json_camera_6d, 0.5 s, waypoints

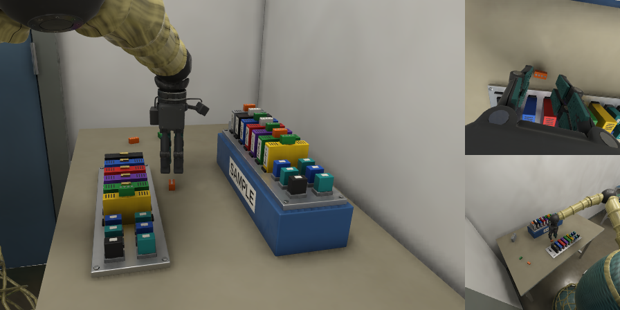R -143 15 934, -5 93 36, 10 37 -93, 46. Base. Camera 435, 5 -93 -37
{"arm": {"position": [-0.143, 0.015, 0.934], "rotation": [0.993, 0.010, 0.116, 0.104, 0.365, -0.925], "gripper": 0.046}, "base": [0.000, 0.000, 0.000]}

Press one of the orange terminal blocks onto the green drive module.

{"arm": {"position": [-0.140, 0.030, 0.945], "rotation": [0.986, -0.013, 0.168, 0.161, 0.372, -0.914], "gripper": 0.046}, "base": [0.000, 0.000, 0.000]}
